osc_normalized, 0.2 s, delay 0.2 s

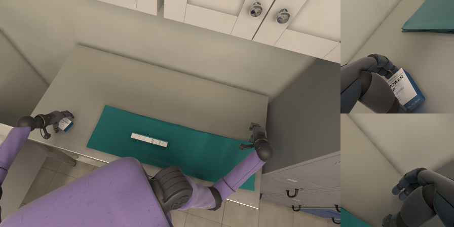R 77 -763 92, 7 -24 -97, 70 -68 22, 40, tips 17 12 106, 26 68 106, 7 68 106. L 598 45 22, 1 0 -100, -47 88 0, 83, tips 17 10 105, 26 -91 106, 7 -91 106. Camera 20 -188 1034, 34 -26 -91, -48 -87 7

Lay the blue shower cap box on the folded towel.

[0.000, 0.000, 0.000, 0.000, 0.000, 0.000, 0.02, 0.000, 0.000, 0.000, 0.000, 0.000, 0.000, 0.000, 0.000, 0.000, 0.000, 0.000, 0.000, 0.000, 0.000, 0.000, -0.27, 0.001, -0.033, 0.001, 0.000, 0.035, 0.001, 0.000, 0.035, 0.001]
